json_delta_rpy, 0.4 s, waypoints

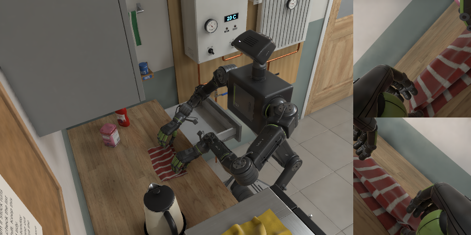R 463 -178 934, 40 13 -91, 86 28 42, 26, tips 15 26 124, 21 67 125, 4 67 125, -13 68 122, -27 70 110. L 480 8 935, 42 2 -91, -89 23 -40, 27, tips 15 -26 124, 21 -68 125, 4 -68 125, -13 -68 122, -27 -70 109. Base. Camera 802 875 2002, -29 -73 -62, -90 43 -9

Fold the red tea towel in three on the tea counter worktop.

{"right": {"position": {"x": -18.8, "y": -6.7, "z": 57.1}, "rotation": {"roll": -0.9, "pitch": 2.0, "yaw": 0.7}, "grip": 0.33, "thumb": {"thumb_x": -0.1, "thumb_y": -2.8, "thumb_z": 0.5}, "index": {"index_x": -0.1, "index_y": 2.4, "index_z": 0.2}, "middle": {"middle_x": 0.0, "middle_y": 2.0, "middle_z": 0.1}, "ring": {"ring_x": 0.0, "ring_y": 1.8, "ring_z": -0.1}, "little": {"little_x": 0.0, "little_y": 2.6, "little_z": 0.0}}, "left": {"position": {"x": -18.5, "y": -0.1, "z": 58.7}, "rotation": {"roll": 0.5, "pitch": 2.2, "yaw": -0.2}, "grip": 0.33, "thumb": {"thumb_x": 0.1, "thumb_y": 3.6, "thumb_z": -0.1}, "index": {"index_x": 0.0, "index_y": -2.0, "index_z": 0.0}, "middle": {"middle_x": 0.0, "middle_y": -1.7, "middle_z": 0.0}, "ring": {"ring_x": 0.0, "ring_y": -1.9, "ring_z": 0.0}, "little": {"little_x": 0.0, "little_y": -2.0, "little_z": 0.0}}}
